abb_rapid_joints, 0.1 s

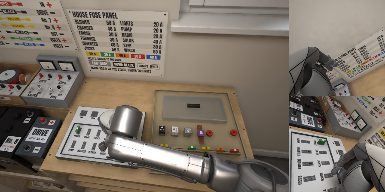R joints 42 38 -64 115 32 -62 38, 575 -34 110, 0 1 -100, 73 68 1, 28, tips 15 29 134, 26 73 136, 7 73 135, -11 43 71. L joints 98 41 -48 93 69 -105 66, 688 70 619, 0 0 -100, -100 0 0, 104, tips 9 10 133, 25 -112 135, 7 -113 135, -11 -113 131. Torso joints 835. Base. Camera 257 -187 711, 65 4 -76, 2 -100 -3
T_ROB_R: MoveAbsJ [42.3,38.3,-64.0,114.7,31.9,-62.3,38.5], vmax, fine, tool0;
T_ROB_R: g_MoveTo 27.8;
T_ROB_R: Set_thumb [15.0,28.7,134.2];
T_ROB_R: Set_index [25.9,72.6,135.6];
T_ROB_R: Set_middle [7.0,72.9,135.1];
T_ROB_R: Set_ring [-10.7,43.2,71.2];
T_ROB_L: MoveAbsJ [97.7,41.2,-48.3,93.4,69.2,-105.4,65.6], vmax, fine, tool0;
T_ROB_L: g_MoveTo 103.7;
T_ROB_L: Set_thumb [8.8,9.9,133.1];
T_ROB_L: Set_index [24.9,-112.5,134.8];
T_ROB_L: Set_middle [6.5,-112.6,135.3];
T_ROB_L: Set_ring [-11.3,-113.2,131.3];
Set_torso [835.0];
Set_base [0.0,0.0,0.0];

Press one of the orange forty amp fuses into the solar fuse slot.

T_ROB_R: MoveAbsJ [36.6,42.4,-61.2,119.9,25.9,-66.6,45.7], vmax, fine, tool0;
T_ROB_R: Set_thumb [15.2,29.2,134.2];
T_ROB_R: Set_index [25.1,72.0,135.6];
T_ROB_R: Set_middle [7.0,72.4,135.0];
T_ROB_R: Set_ring [-10.7,43.2,71.3];
Set_base [0.0,0.2,0.0];
